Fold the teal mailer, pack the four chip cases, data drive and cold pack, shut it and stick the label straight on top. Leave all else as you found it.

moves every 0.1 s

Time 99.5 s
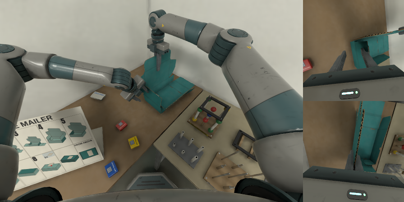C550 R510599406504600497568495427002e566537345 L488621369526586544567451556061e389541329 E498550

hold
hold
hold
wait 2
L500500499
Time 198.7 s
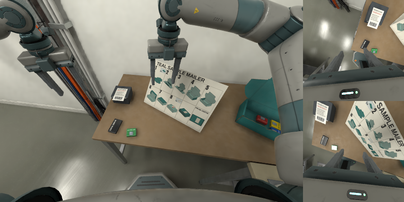C550 R513575346500600500599500510077e596522337 L418581335499600500596501529082e349524287 E498550

L532545492500516500500
L531545494500515499500
L530546495501515499500
L529547495501515499500e514519524
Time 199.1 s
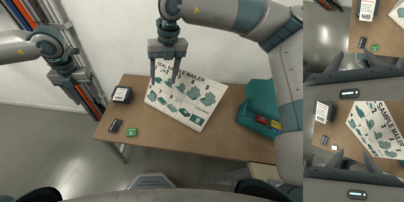C550 R513575346500600500599500510077e596522337 L428597334499600499599501511082e353529294 E498550

L528549495501515500500
L527550495500514500500
L526551495500513500500
L524552496500513499500
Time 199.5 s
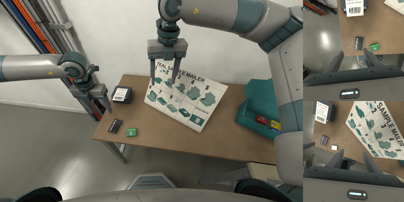C550 R513575346500600500599500510077e596522337 L437615332499600500600501494082e359537303 E498550

L521552496500513499500e517528520
L518553496500512499500
L514552497501511500500
L510550497501509500500
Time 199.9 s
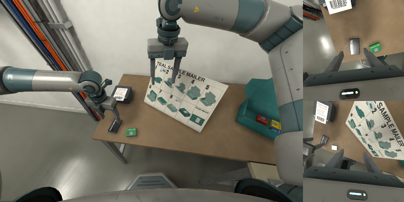C550 R513575346500600500599500510077e596521337 L443632331500600499598500479082e364546309 E498550

L506544498501506500500
L503536499501504499500
L501528499
L501521499
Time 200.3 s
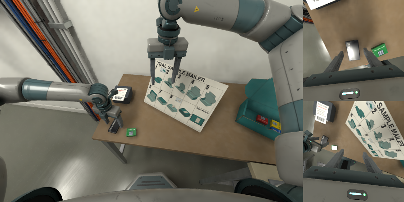C550 R513575346500600500599500510077e596521337 L445645331500600500596500473082e366555311 E498550

L501513498500500500500e503506502
hold
hold
hold
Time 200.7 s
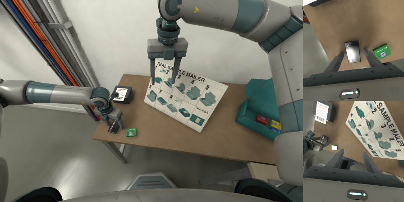C550 R513575346500600500599500510077e596522337 L445650331500600500596500473082e367557311 E498550

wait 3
L500499499
hold
hold
L500499499500500500495
hold
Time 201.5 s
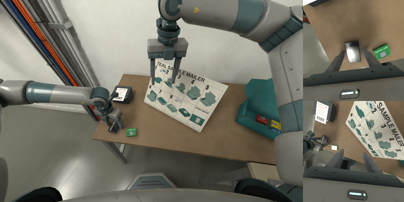C550 R513575346500600500599500510077e596522337 L445650331500600500596500473077e366557311 E498550

L500499499500500500495
hold
L501499499500500500495
hold
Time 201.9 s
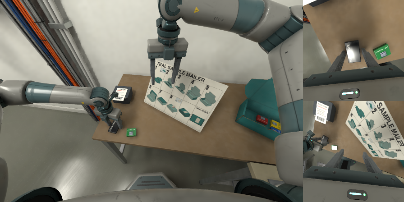C550 R513575346500600500599500510077e596522337 L445650331500600500596500473067e366557311 E498550

L501499499500500500495
hold
L500499499501500500495
hold
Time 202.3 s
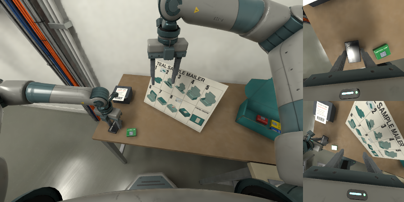C550 R513575346500600500599500510077e596522337 L445650331500600500596500473057e366557311 E498550

L500499499500500500495
hold
L501500499500500501495
L501500499
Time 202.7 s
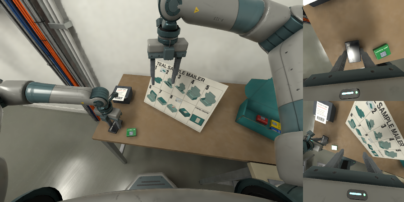C550 R513575346500600500599500510077e596522337 L445650331500600500596500473054e366557311 E498550

hold
hold
L500488499
L499474500500499500500
L499458502500496500500
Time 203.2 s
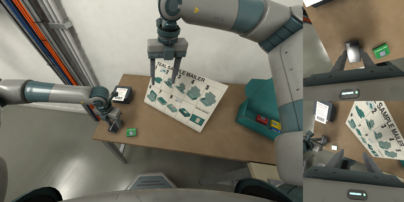C550 R513575346500600500599500510077e596522337 L445648331499600500596501473054e366555311 E498550

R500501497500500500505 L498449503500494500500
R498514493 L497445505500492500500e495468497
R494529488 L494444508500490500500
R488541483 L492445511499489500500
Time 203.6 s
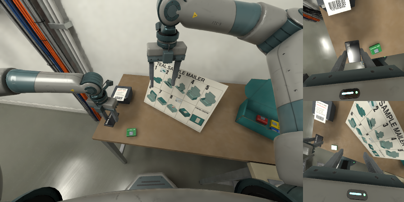C550 R512579345500600499599500510082e596524338 L443630333500600501598500481054e364545309 E498550

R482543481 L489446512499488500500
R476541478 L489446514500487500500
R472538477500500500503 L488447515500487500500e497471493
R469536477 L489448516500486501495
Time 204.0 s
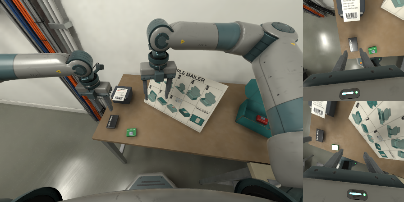C550 R505594338500600500599500510085e589532341 L439611338500600500600500496049e361536305 E498550

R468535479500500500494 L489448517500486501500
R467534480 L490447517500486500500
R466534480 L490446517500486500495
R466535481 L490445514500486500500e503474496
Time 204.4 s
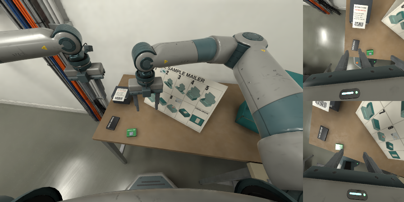C550 R493607331501600499599499510079e577540344 L435594344500600500599500513039e361527303 E498550

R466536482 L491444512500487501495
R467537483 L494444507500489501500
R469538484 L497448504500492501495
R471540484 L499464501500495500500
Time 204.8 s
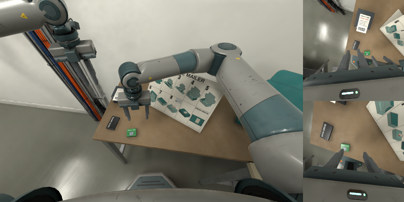C550 R482620326501600499599499510079e564548346 L433576347500600500596500526029e362518302 E498550

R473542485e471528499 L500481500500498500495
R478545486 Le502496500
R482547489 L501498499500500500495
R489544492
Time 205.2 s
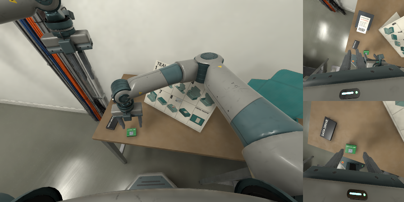C550 R474634321501600499599499510079e554557345 L433571348500600500596500528019e363515301 E498550

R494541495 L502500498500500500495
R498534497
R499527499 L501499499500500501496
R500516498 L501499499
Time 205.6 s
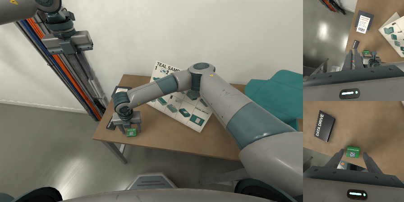C550 R472648320501600499599500510079e552566343 L433571348500600500596500528009e363516301 E498550

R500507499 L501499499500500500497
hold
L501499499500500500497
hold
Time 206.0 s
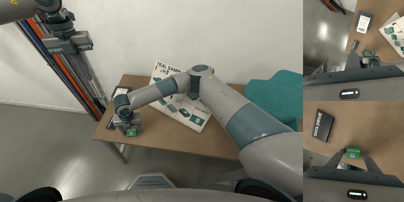C550 R471650320500600499599500510079e552567343 L433571348500600500596500528000e363516301 E498550

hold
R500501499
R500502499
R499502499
